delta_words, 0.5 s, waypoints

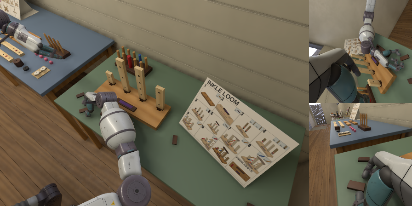R -430 852 580, -54 82 -19, -33 0 94, 24, tips 24 27 133, 25 89 135, 9 54 92. L -520 557 719, 44 81 38, -75 10 66, 37, tips 21 -19 153, 21 -97 155, 9 -54 93. Base. Camera 1637, -2 81 59, 100 3 0

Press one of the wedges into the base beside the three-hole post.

R down 6 cw 1 open 1t500500500i499500501m500500500 L down 1 tipaway 0t500500500i500500500m500500500 B500500500
